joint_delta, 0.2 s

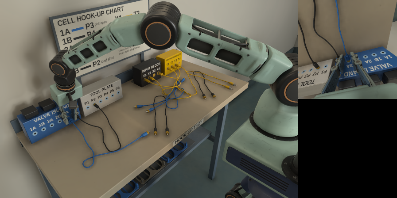R joints -38 63 -12 56 1 46 33, 673 353 59, 31 0 -95, 0 100 0, 25. Torso joints 412. Base. Camera -90 613 620, 61 -56 -55, -69 -72 -4

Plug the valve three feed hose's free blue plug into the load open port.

R487446493566497492511500 B500500500
